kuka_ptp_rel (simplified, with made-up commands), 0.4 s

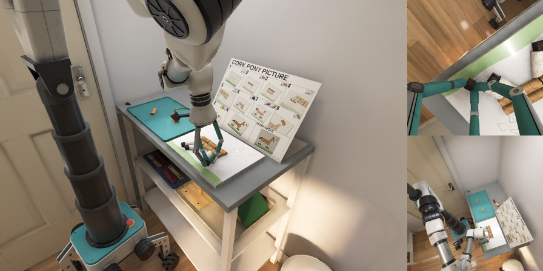R joints -18 87 -36 137 38 -64 48, 264 -410 49, 3 -12 -99, 96 27 0, 9, tips 0 -23 199, 4 1 200, -5 1 200. Torso joints 544. Base. Camera -180 -805 532, 61 57 -55, 68 -73 0

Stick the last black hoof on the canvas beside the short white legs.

PTP_REL {A1 0.38, A2 -4.29, A3 -0.90, A4 -3.00, A5 -1.89, A6 -0.89, A7 -2.14}
GRIP(7.7)
SET_thumb({thumb_x 0.0, thumb_y 3.5, thumb_z -0.5})
SET_index({index_x -3.6, index_y -1.9, index_z -1.5})
SET_middle({middle_x 3.9, middle_y -2.7, middle_z -1.6})
